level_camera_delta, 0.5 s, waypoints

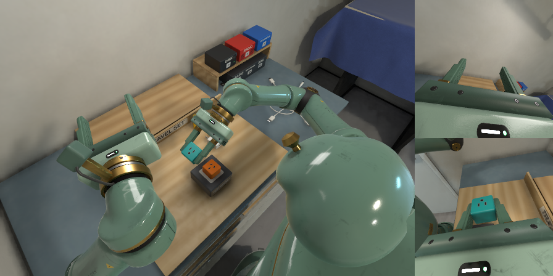R -37 553 362, -60 52 -61, -73 -6 68, 43. L -168 299 279, -42 0 91, 88 -23 41, 77. Base. Camera 737, 1 80 60, 100 -1 0

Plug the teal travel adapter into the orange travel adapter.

R542521507474506520490 L500500500500500500500 B500500500
